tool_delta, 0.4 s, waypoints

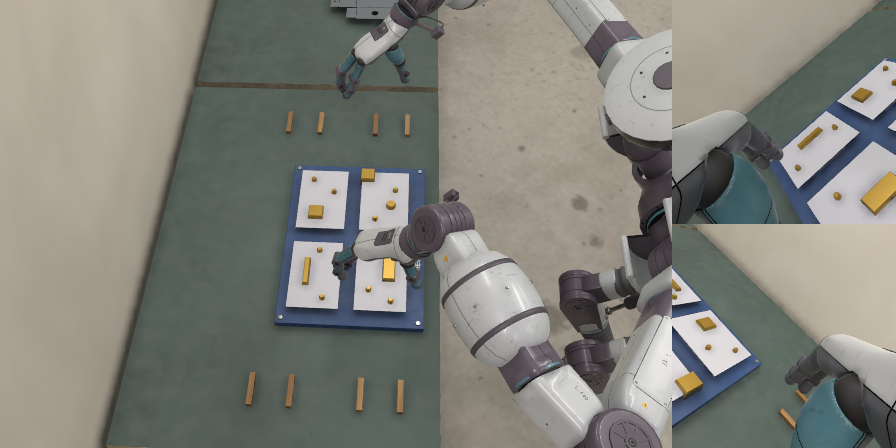R 45 1307 1384, 1 100 0, -96 1 -26, 119, tips 21 -14 151, 30 130 154, 5 131 155. L 39 1321 863, 1 100 0, 96 -2 -28, 119, tips 21 14 152, 30 -130 154, 6 -131 154. Base. Camera 2342, -3 80 60, 100 4 0

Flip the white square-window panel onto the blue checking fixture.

done
